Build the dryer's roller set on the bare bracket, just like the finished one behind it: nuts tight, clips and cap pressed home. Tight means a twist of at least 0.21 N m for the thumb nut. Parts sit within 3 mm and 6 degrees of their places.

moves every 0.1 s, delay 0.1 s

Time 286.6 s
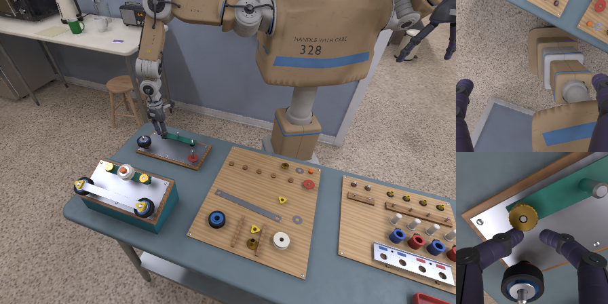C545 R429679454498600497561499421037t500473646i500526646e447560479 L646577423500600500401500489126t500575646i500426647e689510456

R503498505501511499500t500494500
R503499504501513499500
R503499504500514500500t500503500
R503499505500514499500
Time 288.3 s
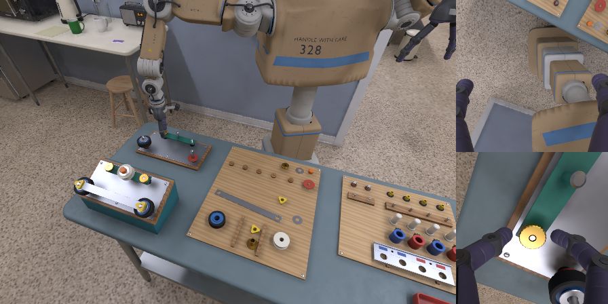C545 R432680459500600500510500400037t500473646i500527646e447560481 L646577423500600500401500489126t500575646i500426647e689510456

Rt500505500i500496500
Rt500504500i500496500
Rt500504500i500496500
Rt500505500i500495500
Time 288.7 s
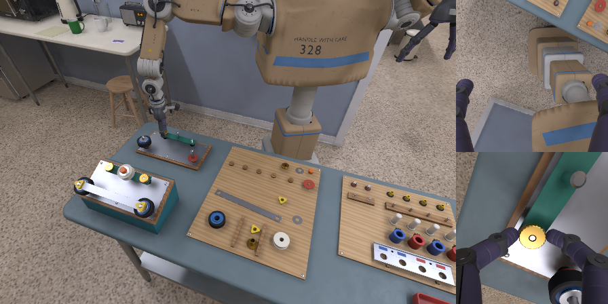C545 R432680459500600500510500401026t500479646i500522647e447560481 L646577423500600500401500489126t500575646i500426647e689510456

Rt500505498i500492497
Rt500516493i500476489
Rt500526487i500462479
Rt500528486i500460477
R501498501t500528486
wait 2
R501498501500502500500
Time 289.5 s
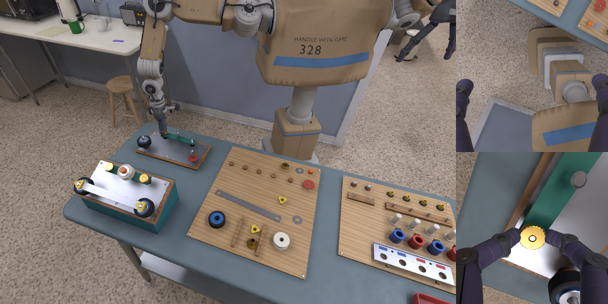C545 R432680459500600500510500400022t500481645i500520645e447560481 L646577423500600500401500489126t500575646i500426647e689510456

R501498501500504500500
R501498501500505500500
R501498501500505500500
R501498501500505500500
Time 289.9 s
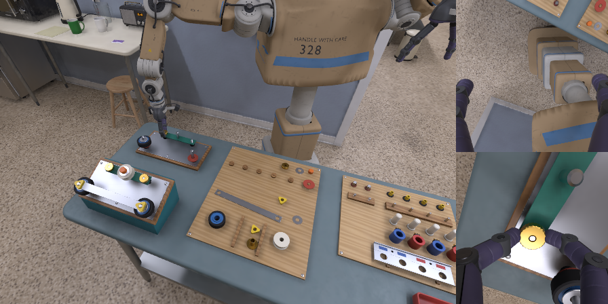C545 R432680459500600501503501400022t500481645i500520645e447560481 L646577423500600500401500489126t500575646i500426647e689510456

R501498501499505500500
hold
hold
hold
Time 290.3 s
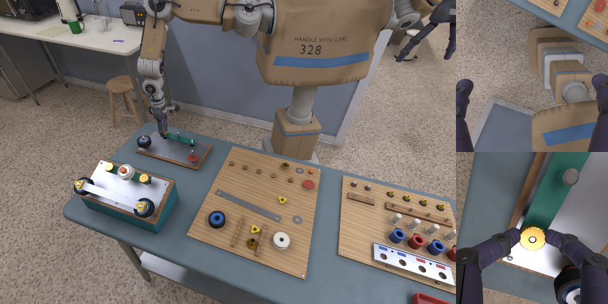C545 R432680459500600500500500400022t500481645i500519645e447560481 L646577423500600500401500489126t500575646i500426647e689510456

hold
R499498501500502501500
R499498501500504501500
R499498501500505500500
R499498501500505500500
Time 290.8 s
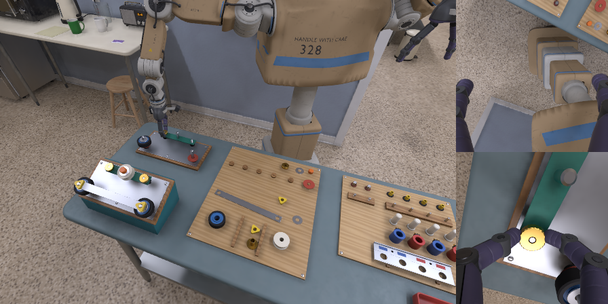C545 R432680459500600500496500400022t500481645i500519645e447560481 L646577423500600500401500489126t500575646i500426647e689510456

R499498501500505501500
R499498501500504501500
R498497501500503501500
hold
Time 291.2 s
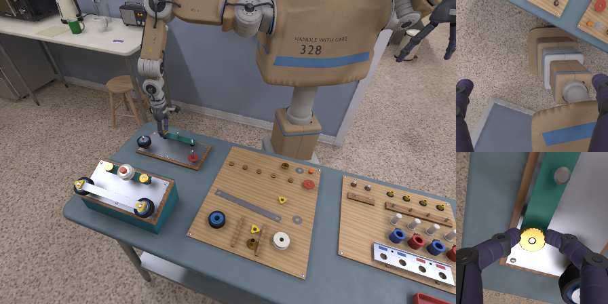C545 R433680459500600500490500401021t500481645i500519645e447560481 L646577423500600500401500489126t500575646i500426647e689510456

R498498501
hold
hold
R498498501500502500500
R498498501500504500500
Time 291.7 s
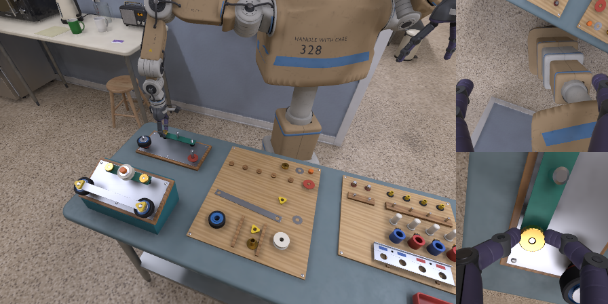C545 R433680459500600500489500401021t500481645i500519645e447560481 L646577423500600500401500489126t500575646i500426647e689510456

R498498501500505501500
R498498502500506501500
R498497502500506501500
R497497502500505501500
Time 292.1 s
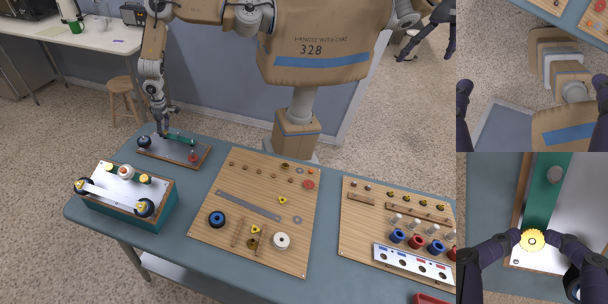C545 R433680458500600500482501402021t500481645i500519645e447560481 L646577423500600500401500489126t500575646i500426647e689510456

hold
hold
R497498502500503501500
R496498502500504501500
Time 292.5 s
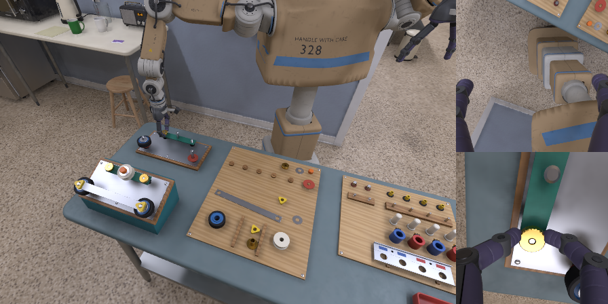C545 R433680458500600500479501402021t500481645i500519645e447560482 L646577423500600500401500489126t500575646i500426647e689510456

R496497502500505501500
R496498502500505501500
R496498502500505501500
R496498503500504501500
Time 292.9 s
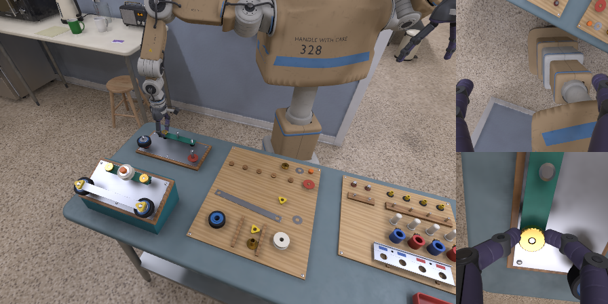C545 R432680458500600500474500404022t500481645i500519645e447561482 L646577423500600500401500489126t500575646i500426647e689510456

hold
R497498502
hold
hold
R501499501500500500500
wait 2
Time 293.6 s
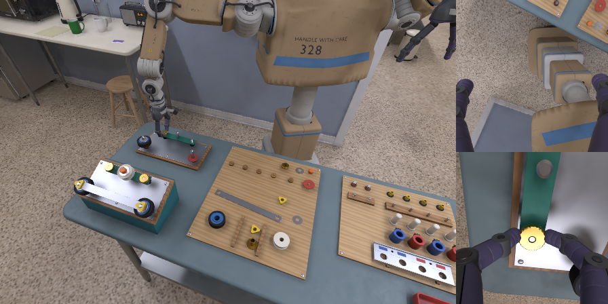C545 R432680458500600500472500404022t500481645i500519645e447561482 L646577423500600500401500489126t500575646i500426647e689510456

hold
R501498501
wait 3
Rt500520491i500471487
Rt500506498i500491497
Rt500499500i500501500
Rt500497500i500503500
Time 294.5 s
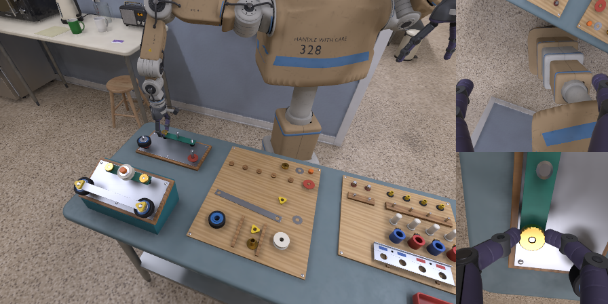C545 R432680458500600500472500404023t500480645i500520646e447560482 L646577423500600500401500489126t500575646i500426647e689510456

Rt500497500i500503500
hold
hold
Rt500498500i500502500
R501499501500499500500t500498500
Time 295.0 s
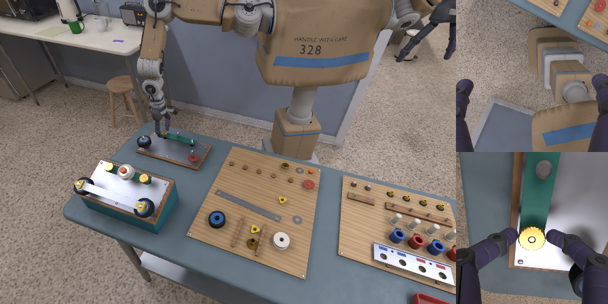C545 R432680458500600500472500404031t500476645i500524646e447560482 L646577423500600500401500489126t500575646i500426647e689510456

R499498502500497500500t500498501i500502501
R498497502500494501500t500498501
R499498502500491501500
R500499501499489500500
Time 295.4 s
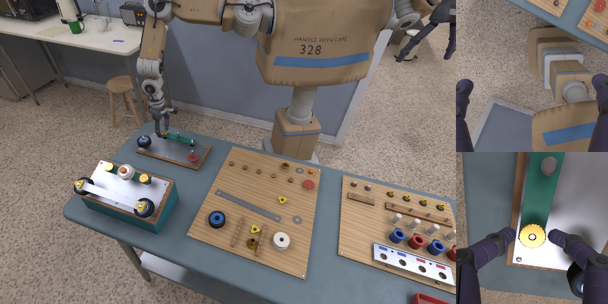C545 R432680459500600501483500402035t500474646i500526647e447560482 L646577423500600500401500489126t500575646i500426647e689510456

R501499501499488500500
R501498501500488500500
R502498501500490500500
R501499500500492500500
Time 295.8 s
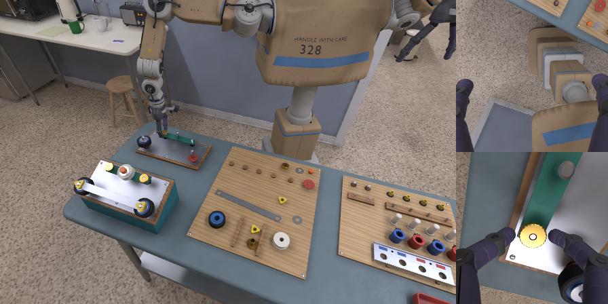C545 R432680459500600500499500400035t500474646i500526647e447560481 L646577423500600500401500489126t500575646i500426647e689510456

R501499501
R501498501500499500500
hold
hold
Rt500506500i500494500
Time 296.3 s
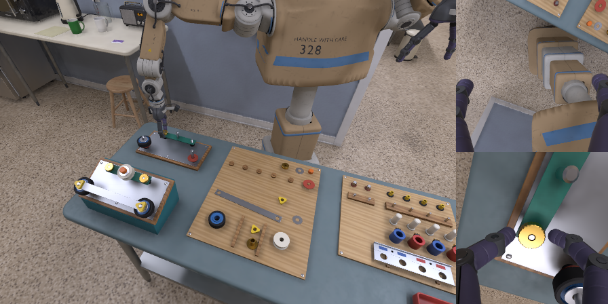C545 R432680459500600500501500400035t500474646i500526647e447560481 L646577423500600500401500489126t500575646i500426647e689510456

hold
Rt500506500i500494500
Rt500501500i500498500
Rt500506498i500492497
Rt500511496i500485494
Rt500514495i500479492
Rt500514495
hold
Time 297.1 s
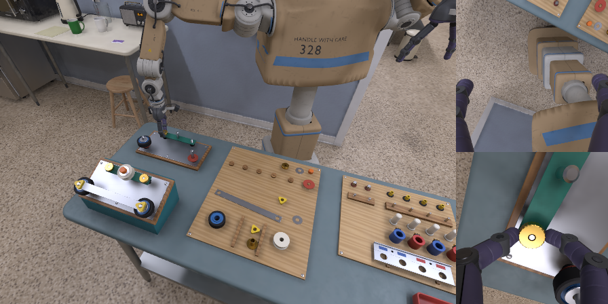C545 R432680459500600500502500400024t500480646i500520646e447560481 L646577423500600500401500489126t500575646i500426647e689510456

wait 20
R501498502500501500500
R501498502500507500500
R501498501500513500500
R501498501500515500500
R501498501500515500500
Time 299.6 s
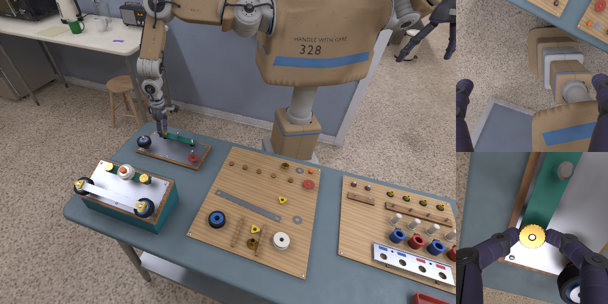C545 R432680459500600500486500401024t500480646i500520646e447560481 L646577423500600500401500489126t500575646i500426647e689510456

R501498501500515500500
R501498501500515501500
R501499501500516501500
R501499501499516500500
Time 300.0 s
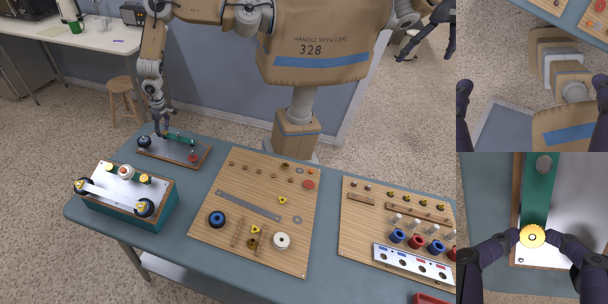C545 R432680459500600501466500406023t500480646i500520646e447560482 L646577423500600500401500489126t500575646i500426647e689510456

R501498501499515500500
R501498501500515500500
R501499501500516500500
R501499501500515500500
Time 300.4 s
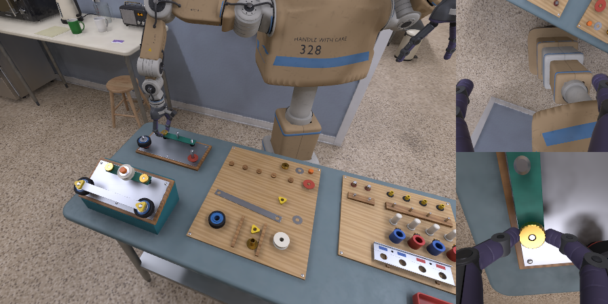C545 R431680459500600500445500416023t500480646i500520646e447561482 L646577423500600500401500489126t500575646i500426647e689510456

hold
R503498499500502500500
R503498499
hold
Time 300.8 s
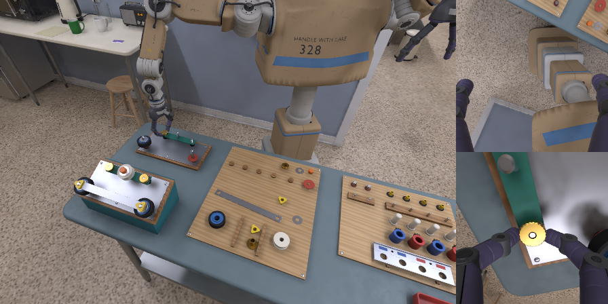C545 R431680459499600501437500422023t500480646i500520646e447561482 L646577423500600500401500489126t500575646i500426647e689510456

Rt500509497i500486495e500495488
Rt500503499i500496499
Rt500499500i500501500
Rt500497500i500503500
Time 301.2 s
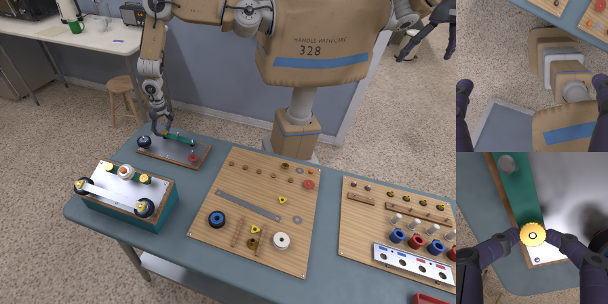C545 R431680459499600501437500422024t500479646i500521647e447559480 L646577423500600500401500489126t500575646i500426647e689511457

Rt500496500i500504500
hold
hold
hold
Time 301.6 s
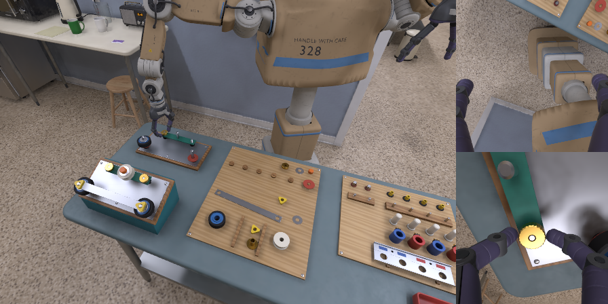C545 R432680458500600501437500422033t500475646i500525647e447559480 L646577423500600500401500489126t500575646i500426647e689511457

hold
hold
hold
hold
Rt500499500
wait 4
R501499501500493500500t500499500i500501500
R501499501500484500500
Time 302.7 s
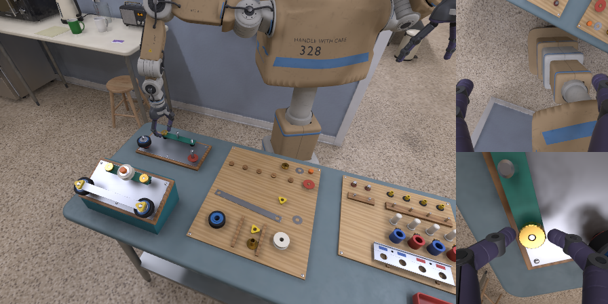C545 R432680459500600501443500418035t500474646i500525647e447559479 L646577423500600500401500489126t500575646i500426647e689511457

R501498501500476500500
R501498501499470500500
R501499501499466500500
R501499501500466500500
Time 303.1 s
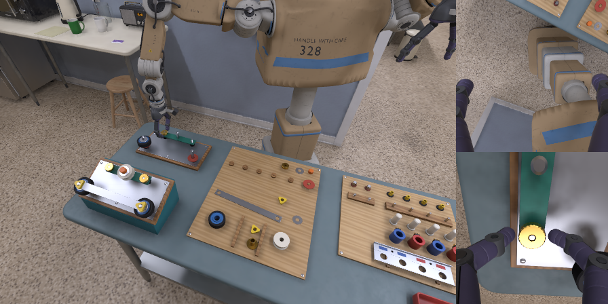C545 R432680459500600500480500402036t500473646i500526647e447559478 L646577423500600500401500489126t500575646i500426647e689511457

R501498501500473500500
R501497501500481500500
R501498502500490500500
hold
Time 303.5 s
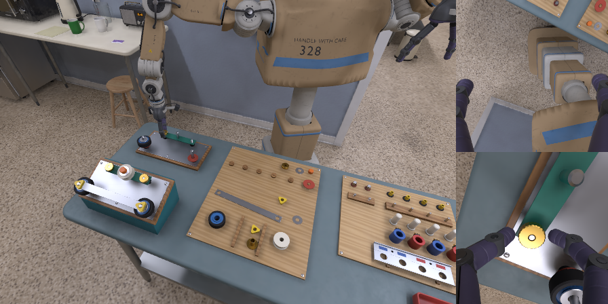C545 R432680459500600500510500401036t500473646i500526647e447558477 L646577423500600500401500489126t500575646i500426647e689511457

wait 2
Rt500505500i500495500
hold
Rt500505500i500495500
Rt500505500i500498500
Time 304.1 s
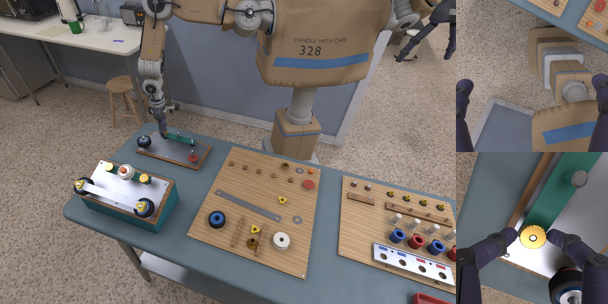C545 R432680459500600500510500401028t500477646i500523647e447558477 L646577423500600500401500489126t500575646i500426647e689511457

R501498501t500505500i500500499
Rt500505498i500491497
Rt500516493i500474489
Rt500525487i500461479
Rt500528485i500458476
Rt500528485
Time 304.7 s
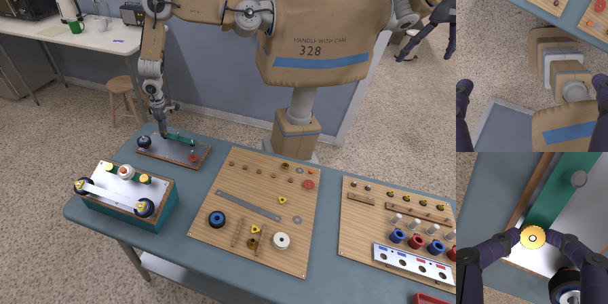C545 R432680459500600500510500401022t500481645i500520646e447558477 L646577423500600500401500489126t500575646i500426647e689511457

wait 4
R501497501
hold
hold
R501497501500508500500
R501497501500516500500
R500497501500522500500
R500497501500525500500
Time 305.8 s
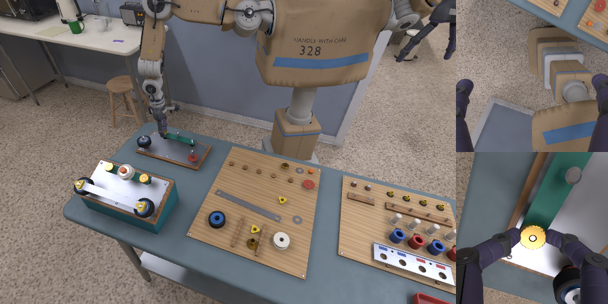C545 R432680459500600500490500400022t500481645i500520646e447558478 L646577423500600500401500489126t500575646i500426647e689511457

R500497501500521500500
R500497501500514501500
R500497501500510501500
R500497501500510500500
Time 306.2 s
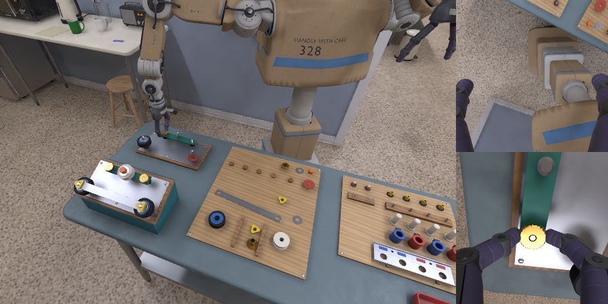C545 R432680459500600500468500405022t500481645i500520646e447558478 L646577423500600500401500489126t500575646i500426647e689511457

R500497501500510500500
R501498500500510500500
R503497500500510500500
R503497500500509500500
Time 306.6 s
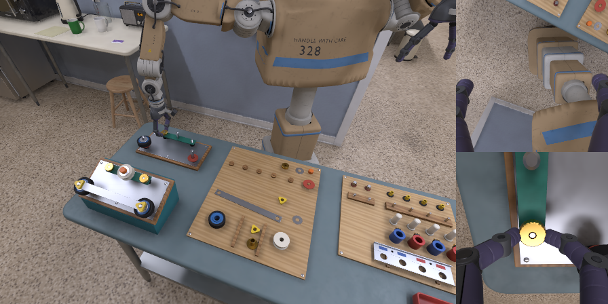C545 R431680459499600501456500410021t500481645i500519646e447559479 L645577423500600500401500489126t500575646i500426647e689511457

R503498500499509500500
R504497499499509499500
R504497499500509499500
R504498499500509499500
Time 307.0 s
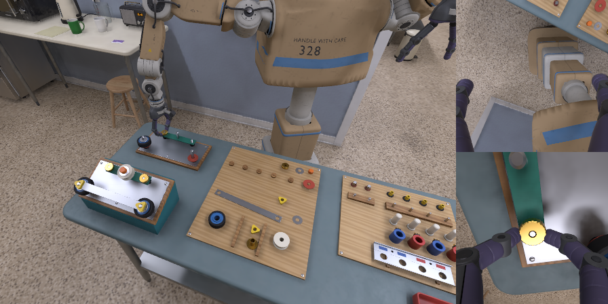C545 R431680459500600500444500417021t500481645i500519646e447559479 L645577423500600500401500489126t500575646i500426647e689511457

R504497499500506500500
R503497499
hold
hold
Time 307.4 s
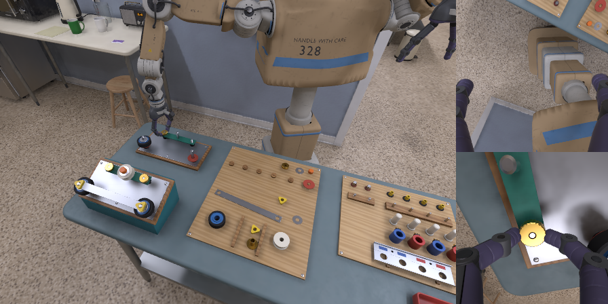C545 R431680459499600501438500421021t500481645i500519646e447559479 L646577423500600500401500489126t500575646i500426647e689511457

Rt500515494i500478491
Rt500501500i500499500
Rt500498500i500502500
Rt500496500i500504500
Rt500492500i500508500
R501499501t500492500i500508500
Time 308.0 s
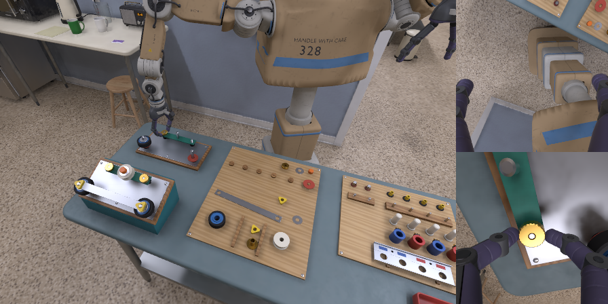C545 R432679458500600501438500421031t500476646i500524646e447559479 L646577423500600500401500489126t500575646i500426647e689511457

Ri500505500
Rt500498500
R501495501
R501490501
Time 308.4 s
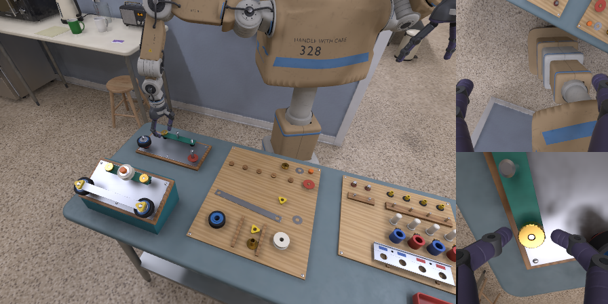C545 R432679458500600501438500421042t500470646i500529646e447558479 L646577423500600500401500489126t500575646i500426647e689511457

R501486502e501494510
R501483502
R500482501
R501483501
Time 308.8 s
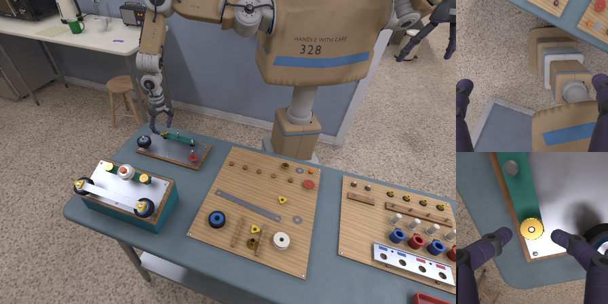C545 R432673459499600500438500421042t500470646i500529646e448554484 L646577423500600500401500489126t500575646i500426647e689510456

R501487501
hold
hold
hold
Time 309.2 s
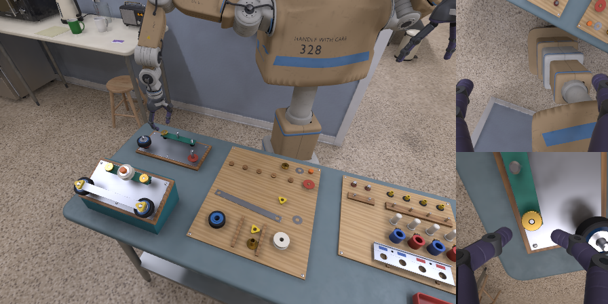C545 R431670459500600501438500421042t500470646i500529646e448553485 L646577423500600500401500489126t500575646i500426647e689510456

hold
hold
R502499501
hold
R501499501
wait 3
